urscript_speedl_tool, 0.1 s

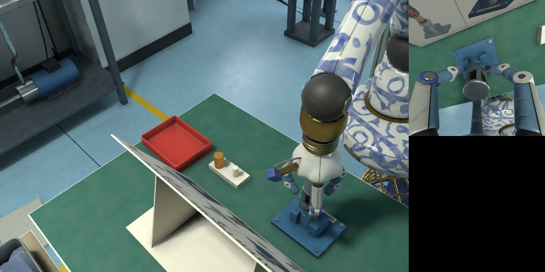R 149 662 495, 0 100 0, 12 0 99, 57, tips 0 -37 147, 31 18 147, -32 19 147. Camera 1616, -7 69 72, 100 10 0

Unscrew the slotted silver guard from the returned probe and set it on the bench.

speedl(in_tool([0.003, -0.006, 0.005, 0.00, 0.00, 0.00]), a=5)
rq_move(184)
set_thumb([0.000, 0.061, 0.000])
set_index([-0.050, -0.030, 0.000])
set_middle([0.050, -0.030, 0.000])
